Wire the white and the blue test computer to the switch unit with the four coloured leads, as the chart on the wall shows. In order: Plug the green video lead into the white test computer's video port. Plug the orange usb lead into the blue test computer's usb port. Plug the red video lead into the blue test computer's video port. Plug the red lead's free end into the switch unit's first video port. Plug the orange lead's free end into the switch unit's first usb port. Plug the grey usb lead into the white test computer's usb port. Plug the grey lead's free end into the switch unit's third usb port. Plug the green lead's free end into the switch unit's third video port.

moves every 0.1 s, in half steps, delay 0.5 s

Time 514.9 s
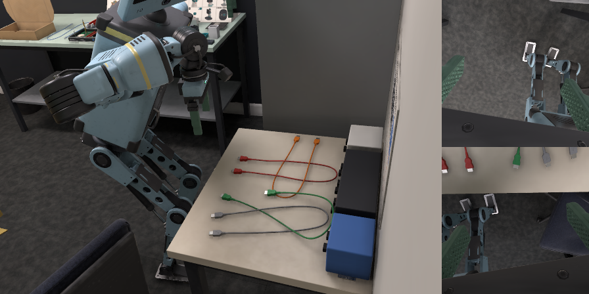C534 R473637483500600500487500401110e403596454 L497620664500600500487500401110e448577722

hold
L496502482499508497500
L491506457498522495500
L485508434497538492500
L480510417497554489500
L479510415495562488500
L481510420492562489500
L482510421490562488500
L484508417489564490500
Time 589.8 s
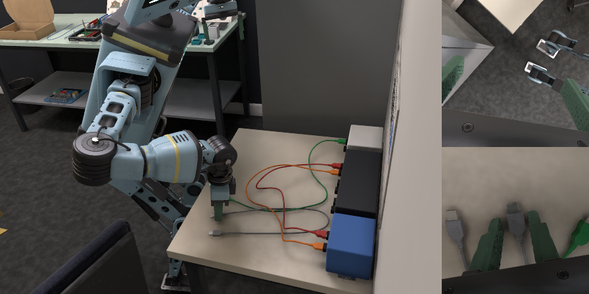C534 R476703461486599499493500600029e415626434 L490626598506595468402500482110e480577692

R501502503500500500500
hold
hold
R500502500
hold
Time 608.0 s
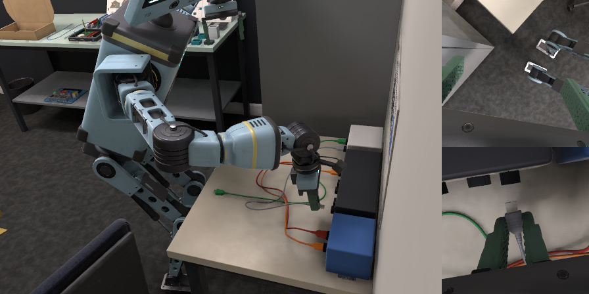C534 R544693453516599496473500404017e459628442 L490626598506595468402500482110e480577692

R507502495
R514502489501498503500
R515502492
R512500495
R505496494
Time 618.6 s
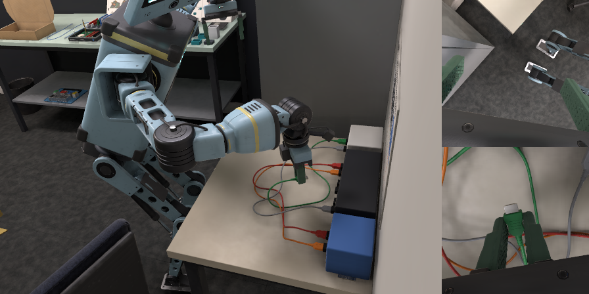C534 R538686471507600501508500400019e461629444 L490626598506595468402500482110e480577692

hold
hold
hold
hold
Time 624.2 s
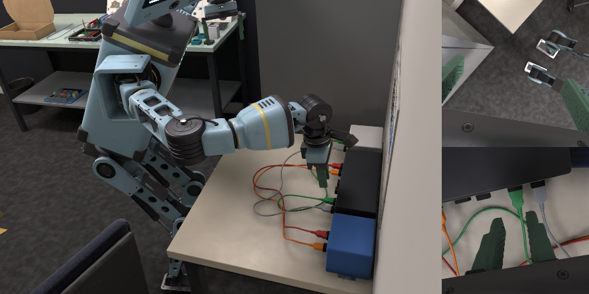C534 R550677460515599495467500406032e466627446 L490626598506595468402500482110e480577692

R452438563498494487500
R457448557498496490500
R467462546500496496500
R484480526500498500500
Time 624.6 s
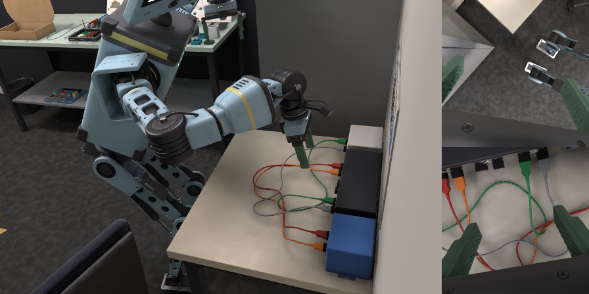C534 R540661470523597493470500405090e458621442 L490626598506595468402500482110e480576692

hold
R499500502
hold
R502502496500500500460
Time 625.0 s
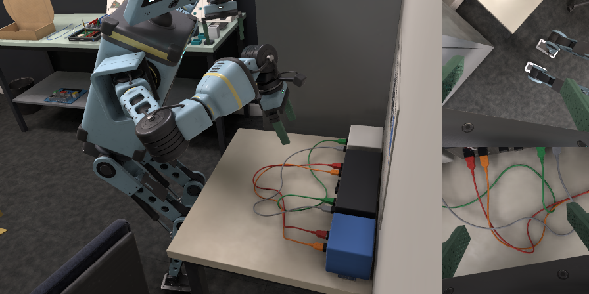C534 R530649483532594491474500403110e455618441 L490626598506595468402500482110e480576692

R505516478500500500460
R508530455501502503460
R513544428502502505460
R518554410503504508460
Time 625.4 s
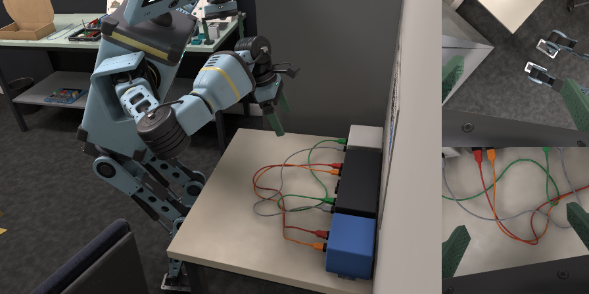C534 R528646486533594491475500403110e456617441 L490626598506595468402500482110e480576692

R520562405503504511460
R522564406503504511473e483512493
R519566406502506510500e495508497
R518564405502506510500
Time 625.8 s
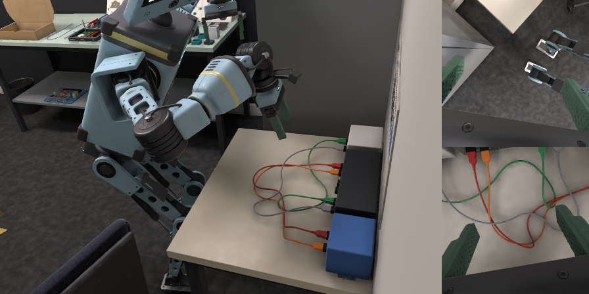C534 R529649481532594491474500403080e453619440 L490626598506595468402500482110e480576692

R519568404503504511500
R519568406503504508500
R517566419502504505500
R515558431502504505500
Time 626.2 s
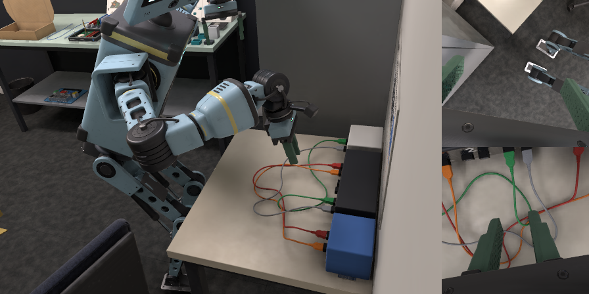C534 R533662461524597493472501404025e449623438 L490626598506595468402500482110e480576692

R511544452
R507532470
R505516487
hold
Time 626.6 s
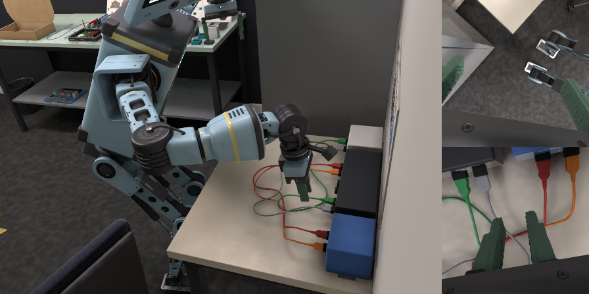C534 R536677441516599495468501405025e450626439 L490626598506595468402500482110e480577692

hold
R499500502499500502500
hold
R500500500500500500500
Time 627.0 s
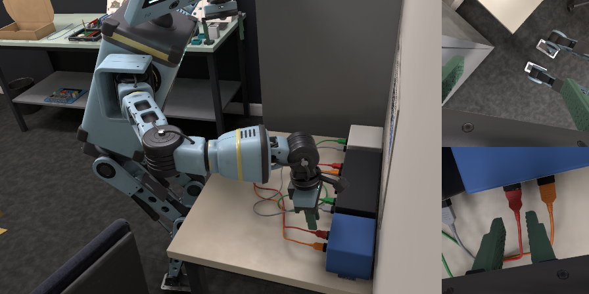C534 R539687429514599496466501406025e454629440 L490626598506595468402500482110e480577692

R500500500
R496512503
R490524506
R492530503
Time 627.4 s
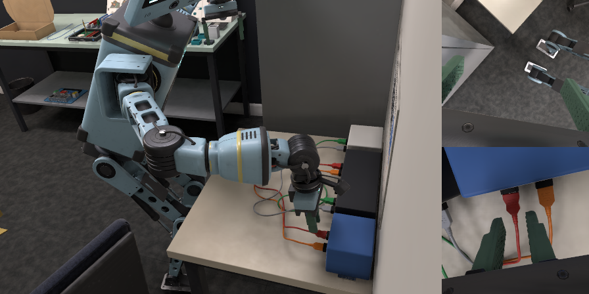C534 R539688429513599495466500406025e455629440 L490626598506595468402500482110e480577692

R498528499
R510520498
R518508496
R522500493e526496511
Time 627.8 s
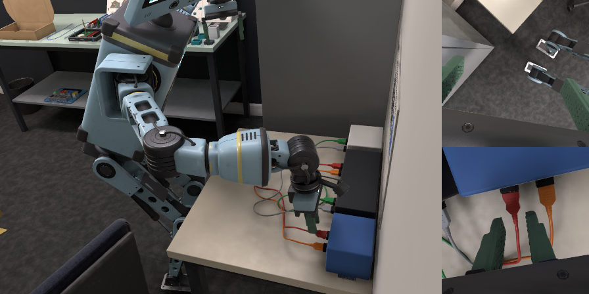C534 R538690429513599495466500406025e455630440 L490626598506595468402500482110e480577692

R521498495
R513498498
hold
R501500498
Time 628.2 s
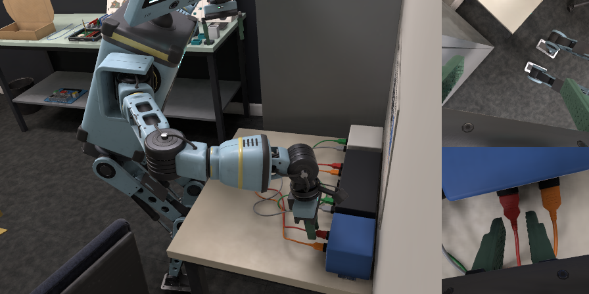C534 R539695429513599495466500406025e455632440 L490626598506595468402500482110e480577692

hold
hold
R499500502500500500475
hold
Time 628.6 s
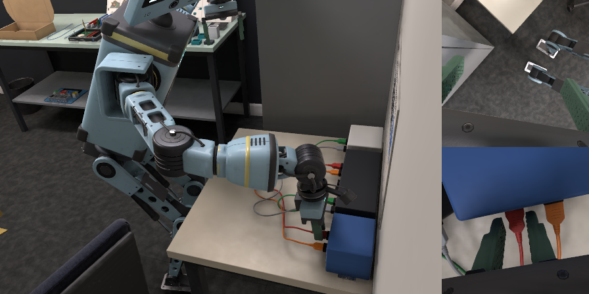C534 R542694428513599495466500406025e459631443 L490626598506595468402500482110e480577692

R500500500
hold
hold
hold
hold
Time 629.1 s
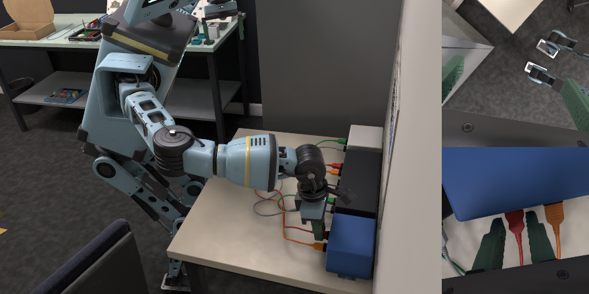C534 R542694428513599495466500406024e459631443 L490626598506595468402500482110e480577692

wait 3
R507500499
R513500498
R519500494
R522500491
R522502491
R519502494
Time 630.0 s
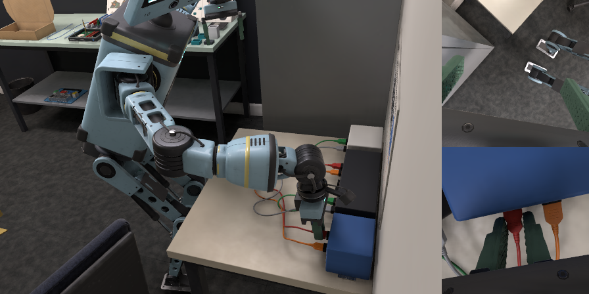C534 R542694428513599495466500406019e459631443 L490626598506595468402500482110e480577692

R510500498
R502500501
hold
hold
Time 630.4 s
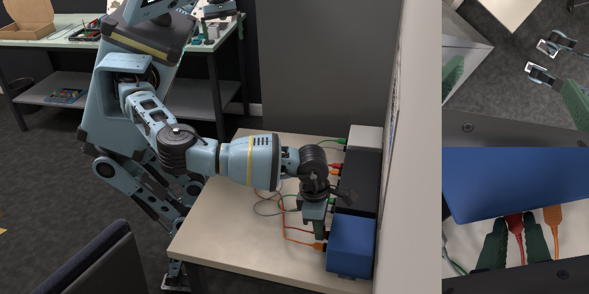C534 R543694427511599496466500406020e462632444 L489626598506595468402500482110e480577692

hold
R504500502501500498514
R504500502501500498505
hold
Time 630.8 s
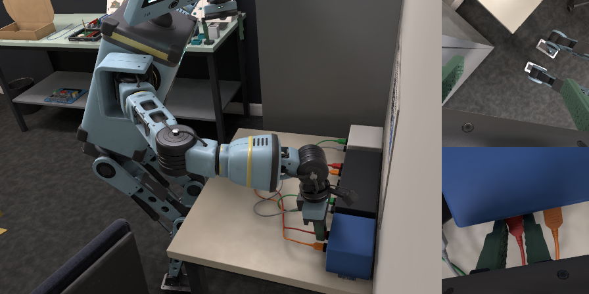C534 R543694427513599495466500406019e461632443 L490626597506595468402500482110e480577692

hold
R498500499
hold
R498492499
R497476501
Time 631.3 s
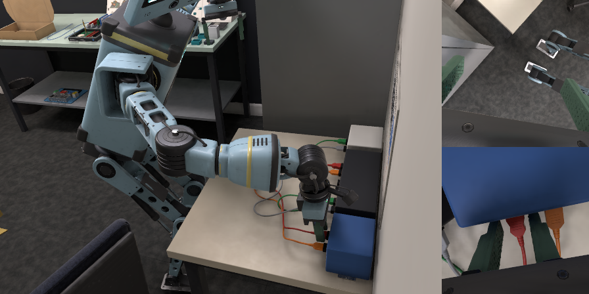C534 R543694428513599496466500406029e461632443 L490626598506595468402500482110e480577692

R491446504
R484412510
R484418510
R491458504
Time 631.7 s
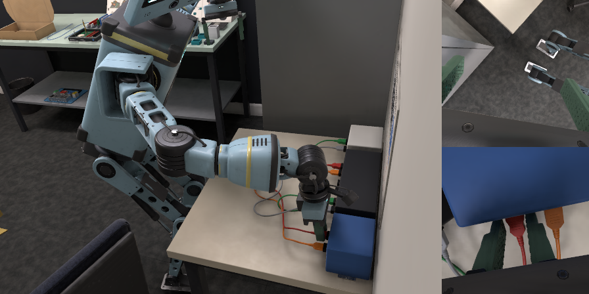C534 R543694428514599496466501406024e460632443 L490626598506595468402500482110e480577692

R497492501
hold
hold
R491474522499500497540
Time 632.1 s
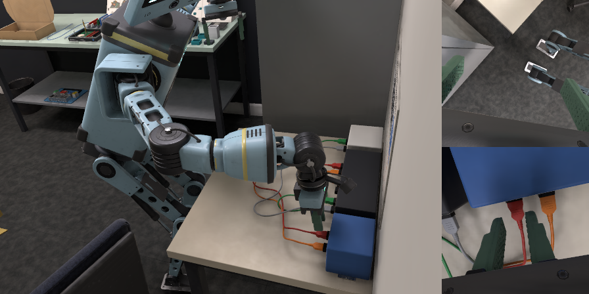C534 R541683429514599496466501406024e457628441 L490626598506595468402500482110e480577692

R480446548498498495540e469480486
R473432569497496494540e463476485
R472436585497496492540
R475444595497496489540
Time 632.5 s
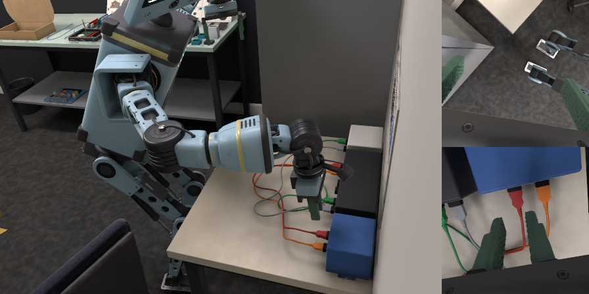C534 R540678429514599496466501406024e456627441 L490626597506595468402500482110e480577692

R478450599497496489540
R479450602498494490540
R479448602498494490531
R478452603498494490500e515482506
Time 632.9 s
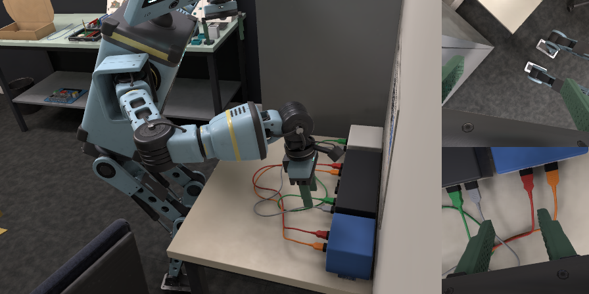C534 R537668438517598494467500405056e451623439 L490626598506595468402500482110e480577692

R480458603498496490500e525480508
R485468589499496493500e529484513
R491476570e531488514
R494486537e518488509
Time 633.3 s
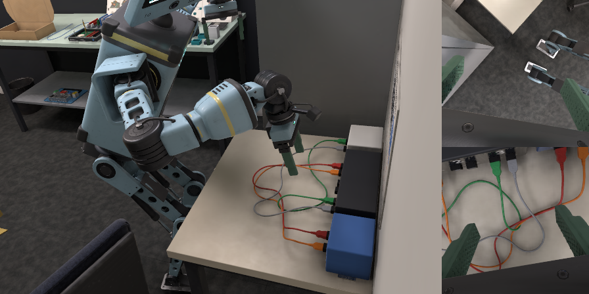C534 R532657459526596492471500404094e447621438 L490626598506595468402500482110e480577692

R498496512500500500500e507494504
hold
hold
hold
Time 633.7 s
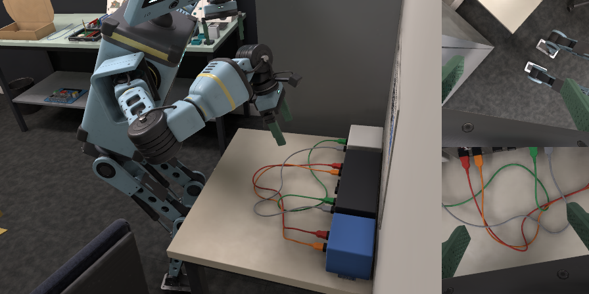C534 R528648480533594491474500403110e452618439 L490626598506595468402500482110e480577692

hold
hold
R500500500
hold
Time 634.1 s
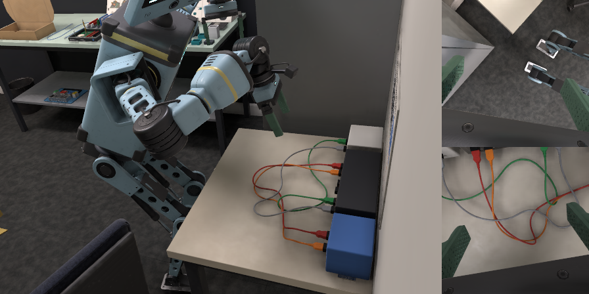C534 R527646485533594491474500403110e454616440 L490626598506595468402500482110e480577692

hold
hold
hold
hold
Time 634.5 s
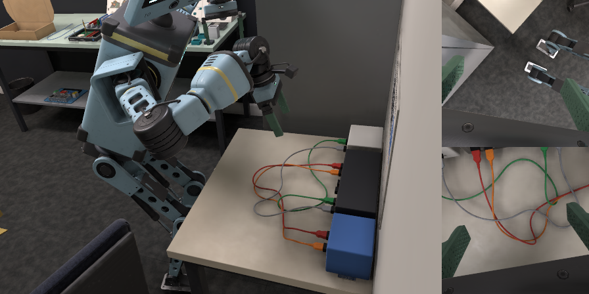C534 R527646485533594491474500403110e454616440 L490626598506595468402500482110e480577692

hold
hold
hold
hold
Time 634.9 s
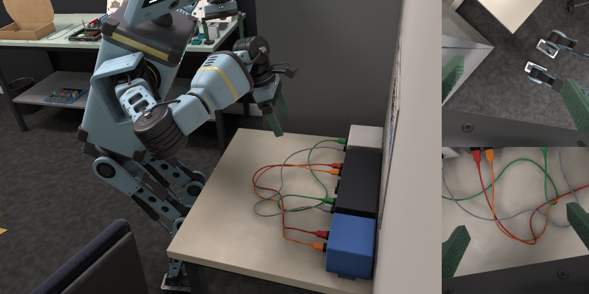C534 R527646485533594491474500403110e454616440 L490626598506595468402500482110e480577692

done
